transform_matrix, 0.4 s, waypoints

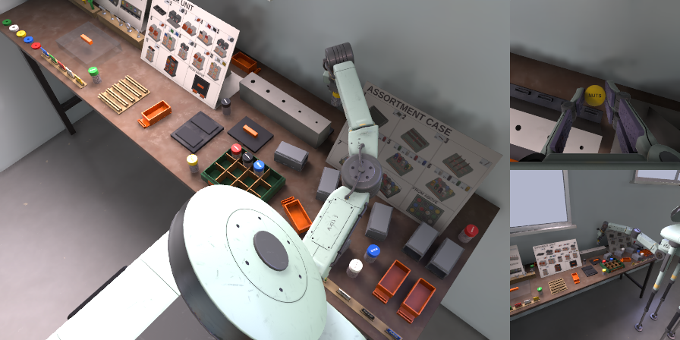R 919 323 147, 41 12 -91, 29 -96 0, 33. Base. Camera 0 -131 1143, 41 37 -83, 67 -74 0
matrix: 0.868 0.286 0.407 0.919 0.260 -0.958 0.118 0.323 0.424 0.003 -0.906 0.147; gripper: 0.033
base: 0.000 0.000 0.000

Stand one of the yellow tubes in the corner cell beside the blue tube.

matrix: 0.678 0.666 0.311 0.763 0.604 -0.746 0.282 0.314 0.420 -0.003 -0.908 0.169; gripper: 0.027
